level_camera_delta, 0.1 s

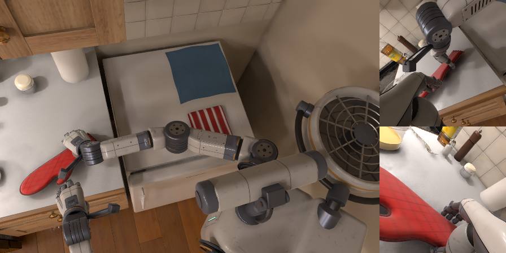R -245 1165 343, 0 100 -1, -72 1 69, 61, tips 15 17 124, 22 93 125, 4 93 126, -13 92 122, -28 104 103. L -193 1071 155, 0 100 0, 44 0 -90, 96, tips 15 12 123, 21 -106 124, 4 -106 125, -13 -107 122, -28 -104 102. Camera 1252, 13 92 37, 99 -14 0

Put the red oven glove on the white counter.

R501500500500500499485t502521496i499486500m501489500r500498500l501501500 L500500500
